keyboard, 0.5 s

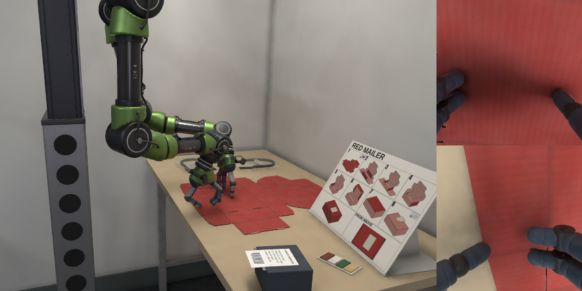R -30 527 1241, 16 99 6, 92 -17 34, 33, tips 0 -26 129, 12 24 131, -12 24 130. L 45 534 1431, 0 100 1, 35 1 -94, 92, tips 0 55 145, 12 -54 147, -12 -54 147. Base. Camera 553, 0 24 97, 100 -2 0

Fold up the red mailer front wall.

R> x1 L> a1 f5 x1
